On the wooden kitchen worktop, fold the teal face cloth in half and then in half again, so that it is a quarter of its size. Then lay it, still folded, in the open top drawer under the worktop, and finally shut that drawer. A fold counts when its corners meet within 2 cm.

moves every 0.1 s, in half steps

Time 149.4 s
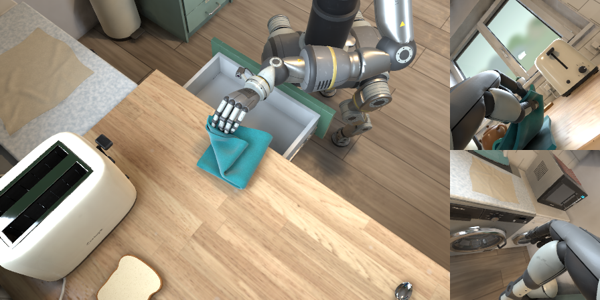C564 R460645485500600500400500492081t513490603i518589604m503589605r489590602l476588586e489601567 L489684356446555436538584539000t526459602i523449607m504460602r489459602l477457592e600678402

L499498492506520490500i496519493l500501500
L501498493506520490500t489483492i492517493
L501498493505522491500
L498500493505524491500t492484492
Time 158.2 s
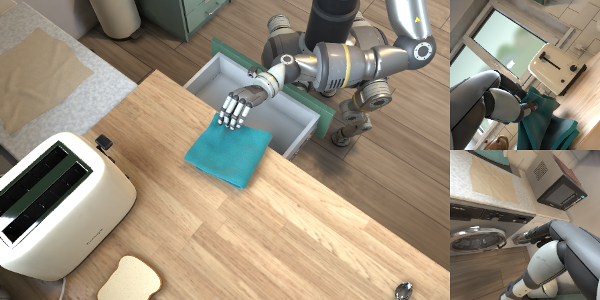C564 R460645485500600500400499492081t513490603i518589604m503589605r489590602l476588586e489601567 L493682357449557435552580529000t521460603i518448607m503459603r489460602l477458592e606671397

L504504508497486503500
L502502504499490502500
hold
L500500500
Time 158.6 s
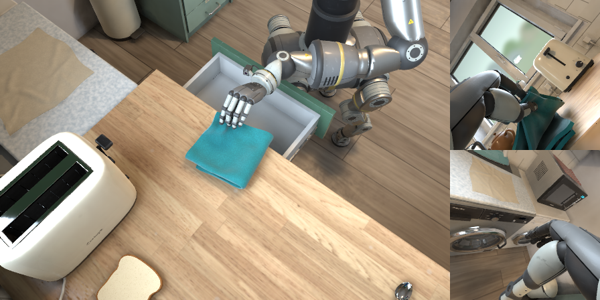C564 R460645485499600500400499492081t513490603i518589604m503589605r489590602l476588586e489601567 L493683358454555430547582533000t521460603i519448607m503459603r489460602l477458592e604674400

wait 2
L499504502
L499508502502500501500
L497510503
L499512504
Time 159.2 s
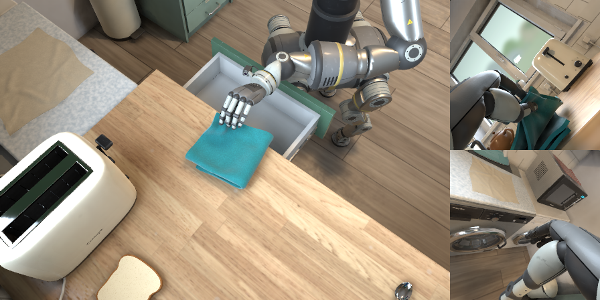C564 R460645485500600500400499492081t513490603i518589604m503589605r489590602l476588586e489601567 L493684358453555431547582533000t521460603i519448607m503459603r489460602l477458592e604675401

L499512504501500498500
L499510502
L499508502
L497510503
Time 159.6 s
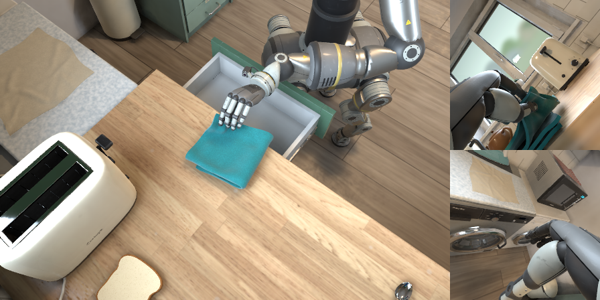C564 R460645485500600500400499492081t513490603i518589604m503589605r489590602l476588586e489601567 L493686359454556431547581534000t521460603i519448607m503459603r489460602l477458592e604676402

L497504500t494491496i498515495m500499501r500498500l499498500
L497498497t492500500i499511497m500497502r500496500l499496500
L497494497t492510501i500504498m500492502r500492500l499492500
L495494496t492508501i500507498m500495502r500495500l500495500
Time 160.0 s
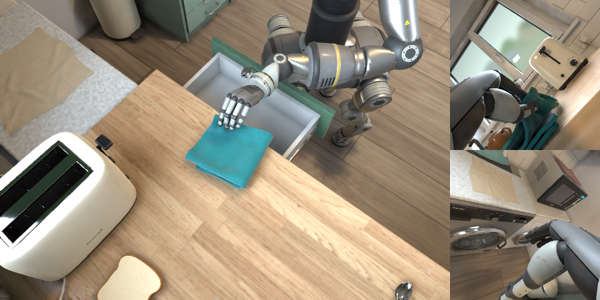C564 R460645485500600500400499492081t513490603i518589604m503589605r489590602l476588586e489601567 L492687359454556431547581534000t519463604i518448607m503457604r489456602l477454591e603676402

L495492496t491510501i500504498m500492502r500494500l500494500
L494492495t493506500i500503498r500498500l500498500
L495492496t495508500i500498498m500494500r500495500l500495500
L495494496t500507500i500493500m500494500r500493500l500493500
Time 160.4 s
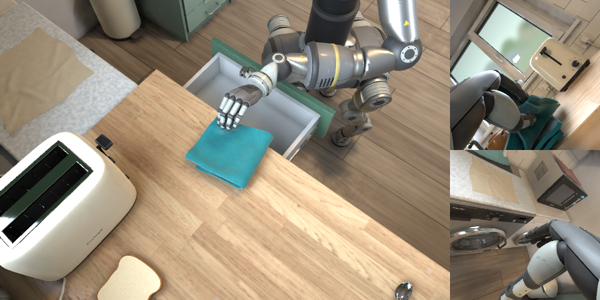C564 R460645485500600500400499492081t513490603i518589604m503589605r489590602l476588586e489601567 L491685358454556431547581534010t510473604i518452604m503449606r489451602l477449592e602676401

Lt502508500i500489501m500492500r500491500l500491500
Lt503508500i500488501m500491500r500490500l500490500
Lr500492500l500492500
hold
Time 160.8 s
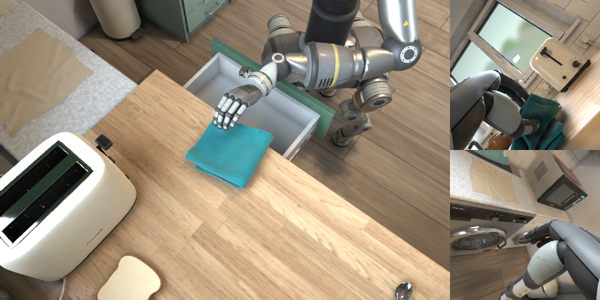C564 R460645485500600500400499492081t513490603i518589604m503589605r489590602l476588586e489601567 L491685358454556431547581534030t512482604i518439605m503439606r489439602l477437592e602676400

hold
hold
hold
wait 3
L500500500501500498500t500499500m500501500r500501500l500501500
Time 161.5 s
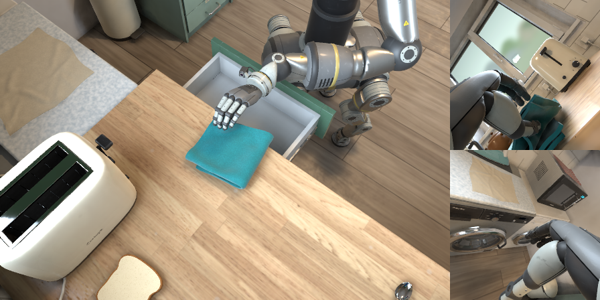C564 R460645485500600500400499492081t513490603i518589604m503589605r489590602l476588586e489601567 L491685358454556431547581534033t512484604i518438605m503438605r489437602l477435592e602676400

L500502500508500496500t500497500i500501500r500504500l500504500
L500502500515498492500t501492499i500503499m500502499r500506500l500507500e500482479
L500502500520498488500t500497500i500503500m500503500r500502500l500503500e496476471
L500502500522498487500t500498500i500501500m500502500r500503500l500503500e494474469
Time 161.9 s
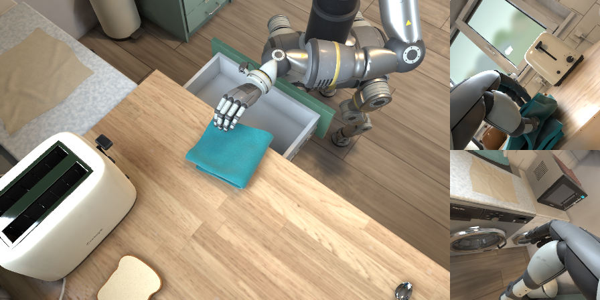C564 R460645485500600500400500492081t513490603i518589604m503589605r489590602l476588586e489601567 L491686358458566438552574543025t513479604i518441605m503441605r489442602l477441592e601673397

L500502500524498487500t500493499i500504500m500503500r500503500l500503500
L499502502524498487500t500499500i500501500
L500504500526498485500t500498500i500504500m500504500
L498504499527498483500i499500500m500501500r500503500l500502500
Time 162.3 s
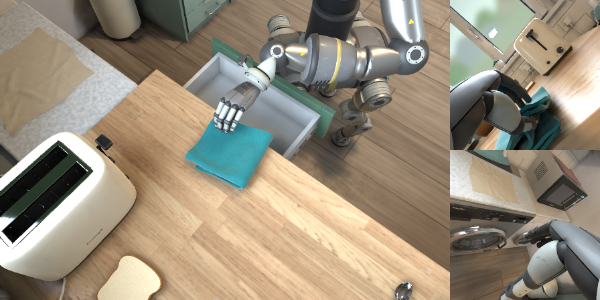C564 R460645485499600500400499492081t513490603i518589604m503589605r489590602l476588586e489601567 L491687358467581451558558556020t513476604i518443605m503444605r489445602l477444592e600667391

L500502497527498483500t500492498i500504499m500502499l500502500
L504500495527498483500t500502500i500500501m500499500r500498500l500497500
L508502496530496483500i500499501
L510502498531496482500t500507502i500497501m500497501r500495500l500495500e488464471
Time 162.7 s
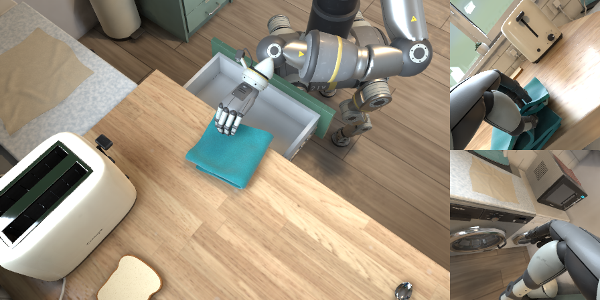C564 R460645485499600500400499492081t513490603i518589604m503589605r489590602l476588586e489601567 L493688358479592469563538568020t513476604i518444606m503444605r489444602l477442592e597661385

L508502499528496482500t500505501i500497500m500497500r500496500l500496500e488466474
L508502499524496484500t500502500i500499499m500499500r500498500l500499500e487474481
L510502501522496487500t500504500i500496500m500496500r500496500l500497500e489484488
L509502502518496491500t500501500i500499500m500499500r500499500l499500500e492488491
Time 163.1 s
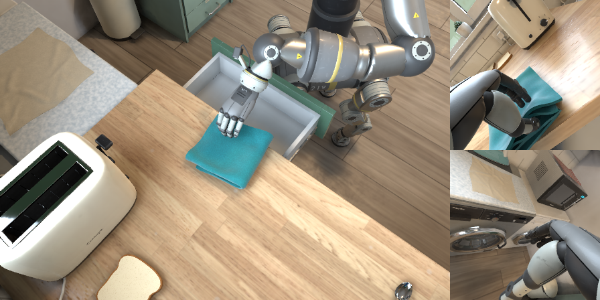C564 R460645485500600500400500492081t513490603i518589604m503589605r489590602l476588586e489601567 L495688359490598485564518575028t513481605i518440605m503440605r489440602l477438592e594656381

L506502502514496493500t500504500i500496500m500497500r500497500l500497500
L506502502508498494500t500501500i500499500m500499500r500499500l500499500
L506500505504500495500t500505500i500496500m500496500r500496500l500495500
L508502506t500507500i500494500m500493500r500493500l500493500
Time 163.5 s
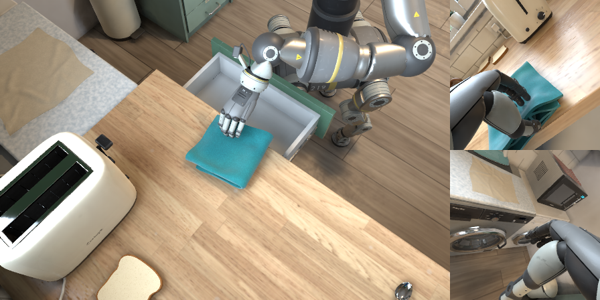C564 R460645485499600500400499492081t513490603i518589604m503589605r489590602l476588586e489601567 L496689360494599490564512576034t513484605i518437605m503437605r489437602l477435592e594654380

Lt500508500i500493500m500492500r500493500
Lm500495500l500496500
Ll500498500
Li500499500
Ll500499500
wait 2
L500502503
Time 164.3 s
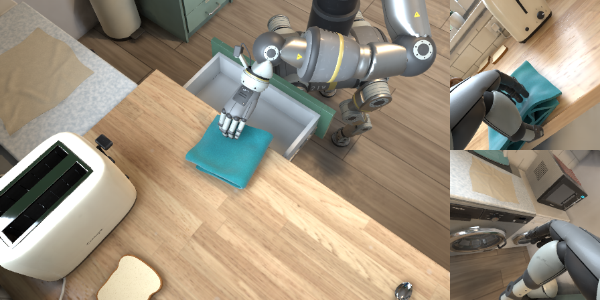C564 R460645485500600500400499492081t513490603i518589604m503589605r489590602l476588586e489601567 L497689360494599490564512576047t513491605i518431605m503431605r489431602l477428592e594654380

L502506504499500502500
L505506504
L506506502
L506504500
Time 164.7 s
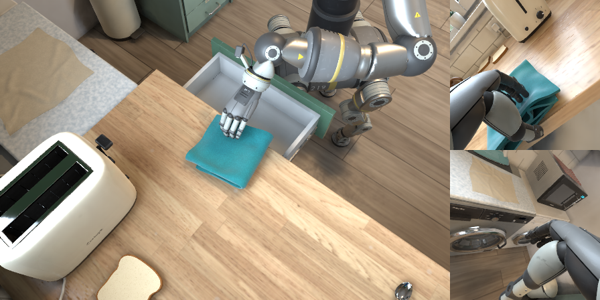C564 R460645485500600500400500492081t513490603i518589604m503589605r489590602l476588586e489601567 L497690361493599489564513576047t513491605i518431605m503431605r489431602l477428592e595655381

L508504496
L511502493
L511500493
L509500495
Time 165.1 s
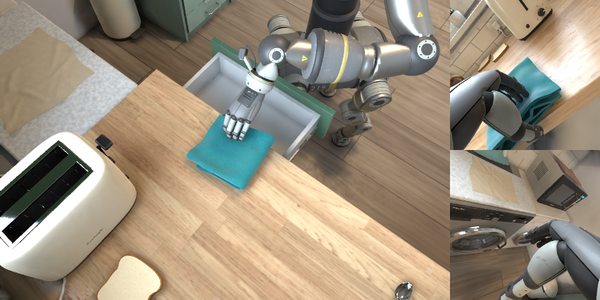C564 R460645485500600500400499492081t513490603i518589604m503589605r489590602l476588586e489601567 L499690360493599489563513576047t513491605i518431605m503431605r489431602l477428592e597656381

L507500495
hold
L503500497
hold
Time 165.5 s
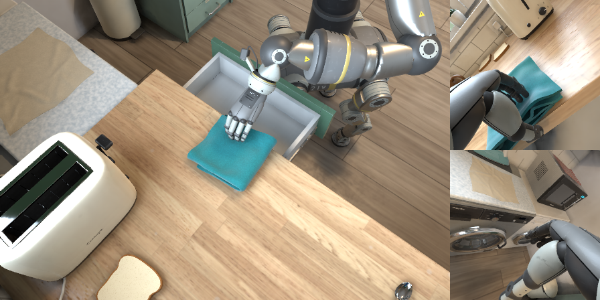C564 R460645485500600500400500492081t513490603i518589604m503589605r489590602l476588586e489601567 L500690359493599489564513576047t513491605i518431605m503431605r489431602l477428592e598656382

hold
L503502503499504504500
L505506504496506507500
L507508504494506508500
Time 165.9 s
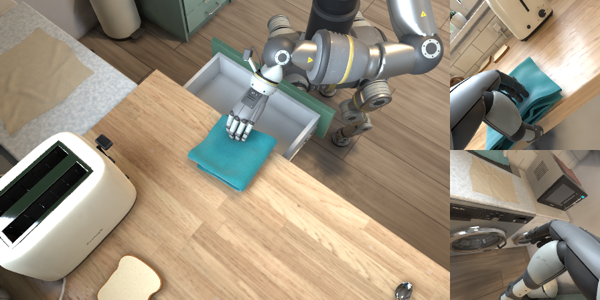C564 R460645485500600500400500492081t513490603i518589604m503589605r489590602l476588586e489601567 L501691359490599489565515575047t513491605i518431605m503431605r489431602l477428592e600657383

L509506505491506508500t500502500i500498500m500498500r500498500l500499500
L509506508489508509500r500497500l500498500
L508506509489508509500r500498500l500499500
L509508511488506511500t500503500i500496500m500496500r500497500l501499500
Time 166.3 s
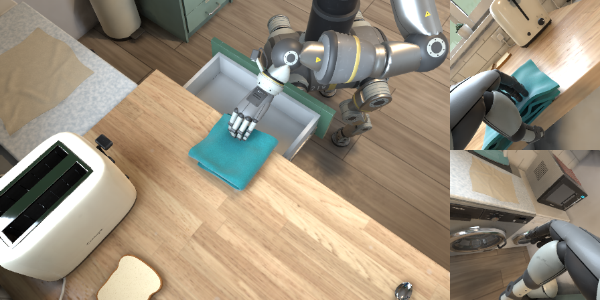C564 R460645485500600500400500492081t513490603i518589604m503589605r489590602l476588586e489601567 L502692360483597482567525570051t513492605i518429605m503429605r489428602l477427592e605660387

L512508510490506512500t500502500i500497500m500497500r500498500l500498500
L512508510490508512500t500504500i500494500m500494500r500496500l500496499
L512508510487510513500t500502500i500497500m500497500r500498500l500498499
L512508510487508513500t500505500i500495500m500495500r500495500l500497499
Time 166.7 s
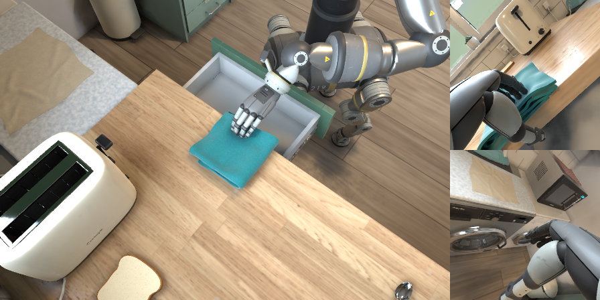C564 R460645485500600500400500492081t513490603i518589604m503589605r489590602l476588586e489601567 L505693362473593475568537563060t513496605i518423605m503423605r489425602l477425591e612663393

L512508507490508512500i500498500m500498500
L509506505490508512500m500499500
L509506505490508512500i500501500m500501500
L506506505491506514500
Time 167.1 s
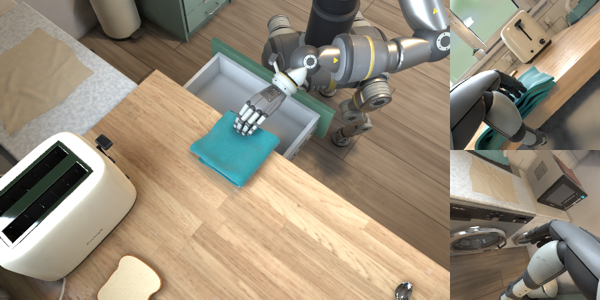C564 R460645485500600500400500492081t513490603i518589604m503589605r489590602l476588586e489601567 L506695364463588470568548556066t513499605i518421605m503420605r489421602l477421590e617667400

L505506504491506514500i500501500l500499500
L505506504491506511500m500501500
L505506504492506509500
L505504504494506510500
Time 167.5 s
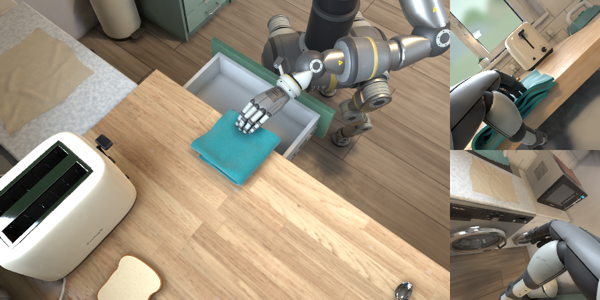C564 R460645485500600500400500492081t513490603i518589604m503589605r489590602l476588586e489601567 L507696364455582466566557549066t513499605i518421605m503421605r489421602l477421590e620671407

L503504503495506509500
hold
L503502500
hold
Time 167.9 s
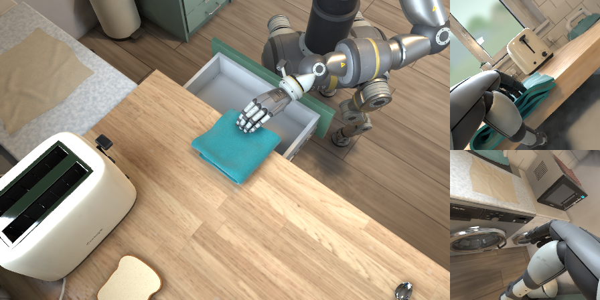C564 R460645485500600500400500492081t513490603i518589604m503589605r489590602l476588586e489601567 L508696365450580466565560546065t513499605i518421605m503421605r489421602l477421590e621672409

hold
hold
hold
L500500503497502500500
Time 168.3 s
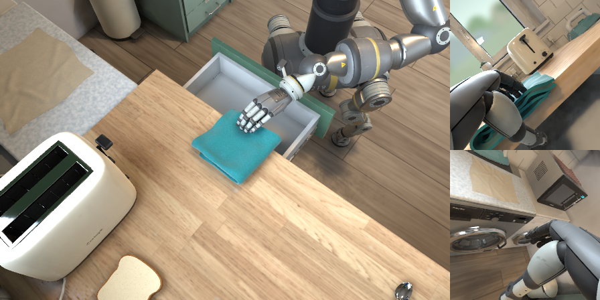C564 R460645485500600500400499492081t513490603i518589604m503589605r489590602l476588586e489601567 L508696365450580466565560546065t513499605i518421605m503421605r489421602l477421590e621672409

L502500504497504500500
L503500505
L505500504500504500500
L505502504500504500500
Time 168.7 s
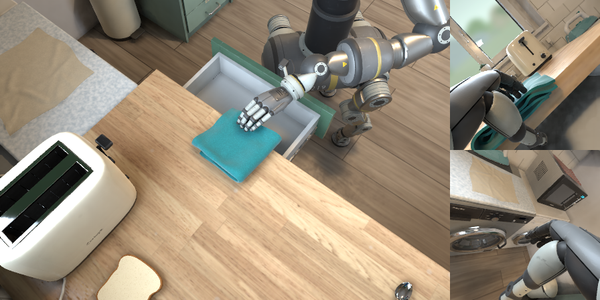C564 R460645485500600500400500492081t513490603i518589604m503589605r489590602l476588586e489601567 L508696366449579466566561544065t513499605i518421605m503421605r489421602l477421590e622671410

L505500504500504500500t500503500i500498500m500498500r500498500l500497499
L503496503496504502500
L504494501493504505500t500502500
L504494501491508505500t500504500i500496500m500496500r501496500l499496498
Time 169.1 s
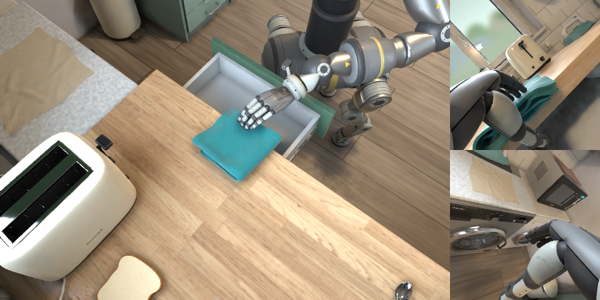C564 R460645485500600500400500492081t513490603i518589604m503589605r489590602l476588586e489601567 L509696366448578466567562541070t513502605i518419605m503420605r489419602l477419589e624671411

L504494501483512504500t500502500i500498500m500498500r501498500l500498499
L504498498478518505500t500505500i500496500m500495500r500495500l500496498
L501502496476522504500t500504499i500496499m500495500r500495500l500496498
L495502496475524502500
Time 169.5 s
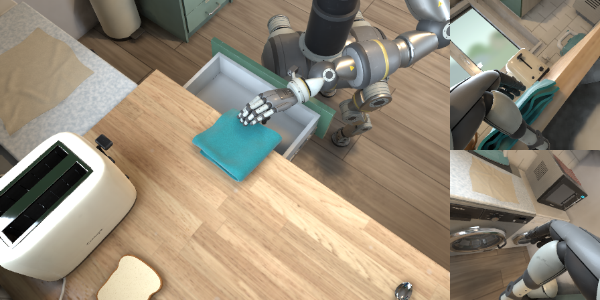C564 R460645485500600500400499492081t513490603i518589604m503589605r489590602l476588586e489601567 L510695366440571462568570522080t512507604i518414605m503414605r490414603l477415587e625671412

L490502497472524502500
L486502498470522501500i500499500
L482502500470522498500
L482502500471522497500
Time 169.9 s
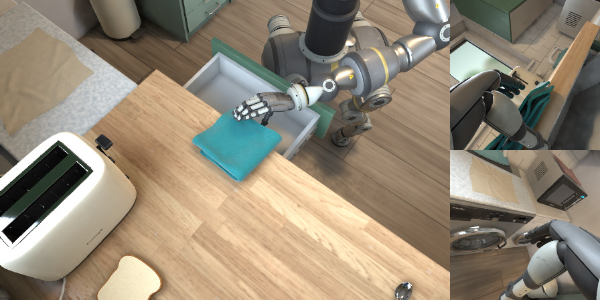C564 R460645485500600500400499492081t513490603i518589604m503589605r489590602l476588586e489601567 L506695365433562458569572495080t512508604i518412605m503412605r490412603l477414587e623672411

L482504500471522497500
L483504501470520498500
L483502501470520498500t500497501i500502501m500501500l500501501
L483500501473518498500t500496501i500501500m501500500r500503500l500502501
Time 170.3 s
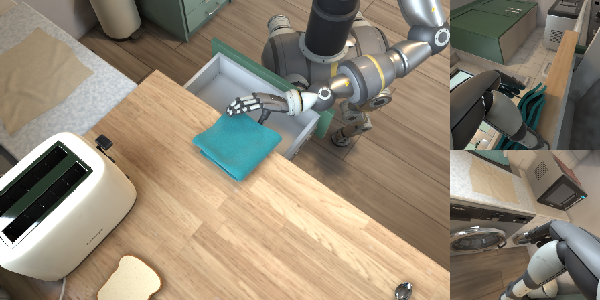C564 R460645485500600500400499492081t513490603i518589604m503589605r489590602l476588586e489601567 L502695366428553456568567469080t512508604i518413605m503412605r490412603l477414587e619672408

L485496503478514498500t500491502i500503501m500501500r500506500l500503502e486502491
L489492504483510499500t500498500i500499500m500501500r500500499l499500500
L496492502486506498500t500498500i500501500m500505500r500501500l500501501
L499496502491504498500r500503500l500502501
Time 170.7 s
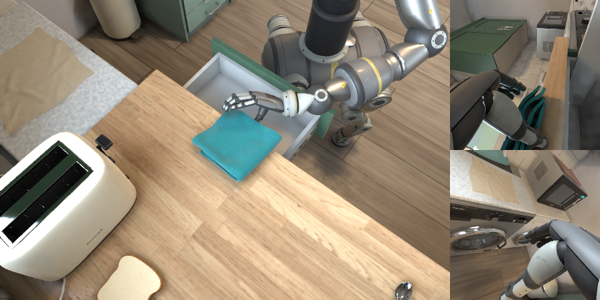C564 R460645485499600500400499492081t513490603i518589604m503589605r489590602l476588586e489601567 L500694366425548455566560455075t513503605i518416606m503414605r490415602l477417588e617673407

Lm500505500r500504500
L500500500i500499499
Li500497499
Li500494499r500501500
Lt500491501i500497499m500502500r500502500l500502501
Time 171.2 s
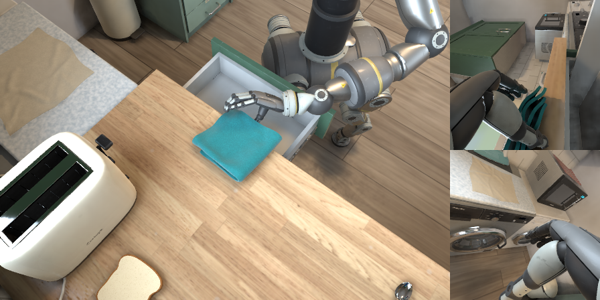C564 R460645485500600500400500492081t513490603i518589604m503589605r489590602l476588586e489601567 L500693366425548455566559453070t513502605i517420607m503419605r490419602l477418589e617672406

Lt500499500i500495499l500501500
L497506503504498501500t500499499i500500499m500502500r500502500l500502501
L495510506509496502500t500500499i500504499m500503500r500503500l500502501
L494508508507494504500t500497500i500508500m500505500r500505500l500503501
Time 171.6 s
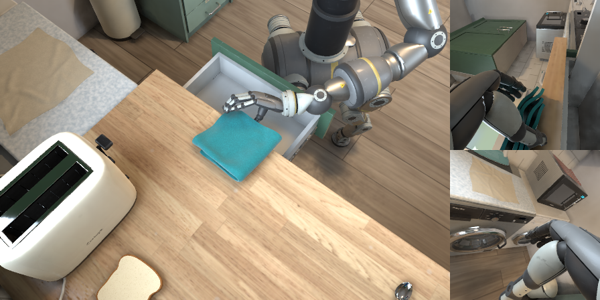C564 R460645485500600500400499492081t513490603i518589604m503589605r489590602l476588586e489601567 L500695367425549455566561456067t513499604i517418606m503421605r490422602l477421590e617673407

L493502505507494504500i501500500m500501500r500503500
L496494502505494504500t500491501i500501501m500503500r500503500l500503501
L500490500505494504500t500498500i500502500r500502500l499504501
L504490498502494501500t500496500i500508500m500506500r500505500l499506500
